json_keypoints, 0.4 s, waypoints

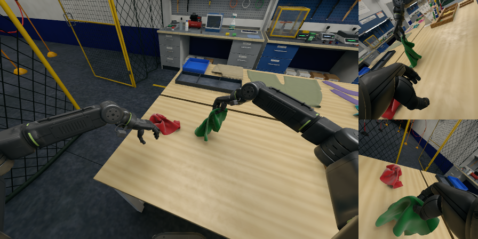R 625 -189 193, -9 18 -98, 86 52 2, 0, tips 14 39 101, 17 51 105, 3 48 105, -11 44 102, -24 45 92. L 479 127 167, -15 -9 -98, -49 87 0, 44, tips 12 -11 104, 17 -68 105, 4 -67 105, -11 -68 102, -23 -69 92. Base. Head 0 45. Camera 136 0 636, 70 0 -71, 0 -100 0
{"right": {"points": [635.0, -210.3, 310.2, 616.1, -194.0, 192.4, 633.2, -183.6, 192.8], "thumb": [14.2, 39.1, 101.3], "index": [17.5, 50.6, 105.3], "middle": [3.5, 47.5, 104.7], "ring": [-10.7, 43.7, 101.6], "little": [-23.5, 45.3, 91.8]}, "left": {"points": [496.6, 137.4, 285.6, 463.1, 154.8, 167.3, 494.2, 99.2, 167.5], "thumb": [12.5, -11.3, 104.2], "index": [17.3, -67.8, 105.0], "middle": [3.7, -67.3, 105.2], "ring": [-10.7, -68.1, 102.0], "little": [-23.4, -69.3, 91.9]}, "base": [0.0, 0.0, 0.000], "head": [-0.001, 0.785]}

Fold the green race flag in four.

{"right": {"points": [610.4, -190.0, 374.2, 585.3, -152.8, 262.4, 604.0, -144.7, 262.8], "thumb": [15.4, 50.0, 96.2], "index": [16.9, 39.4, 101.2], "middle": [3.7, 43.5, 102.8], "ring": [-10.7, 43.6, 101.7], "little": [-23.4, 45.7, 91.9]}, "left": {"points": [496.1, 137.6, 285.5, 463.3, 155.1, 167.0, 494.4, 99.2, 167.4], "thumb": [12.6, -10.5, 104.2], "index": [17.2, -68.0, 105.0], "middle": [3.7, -66.8, 105.1], "ring": [-10.6, -68.3, 102.0], "little": [-23.3, -69.3, 91.9]}}
